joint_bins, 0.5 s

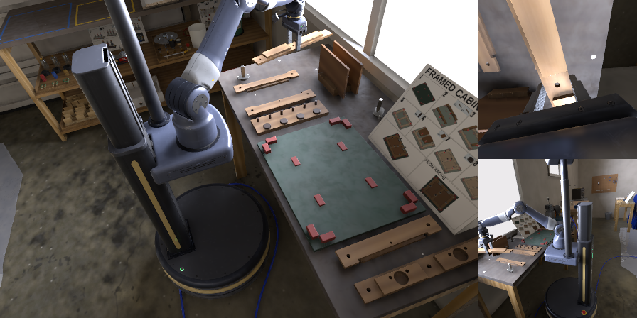R joints -31 59 43 0 78 20, 589 323 133, 0 0 -100, -20 98 0, 49. Torso joints 488. Base. Camera 12 -859 846, 14 66 -74, 94 -32 -10

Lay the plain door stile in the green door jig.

134 81 209 127 94 69 92 128 128 128 128
